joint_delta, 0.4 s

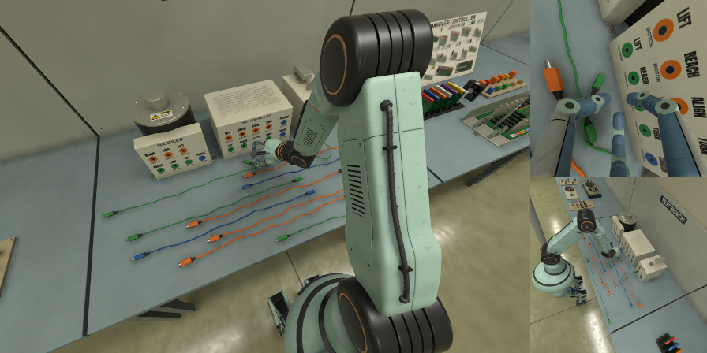R joints 11 33 123 -47 -41 76, 552 7 60, 71 33 -61, 65 -65 40, 27, tips 0 -22 146, 19 11 146, -19 11 146. Torso joints 280. Base. Head -22 55. Camera 39 183 670, 53 -22 -82, -38 -93 0

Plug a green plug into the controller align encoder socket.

R534529447288464566501t500500500i499500500m500500500 B500500500
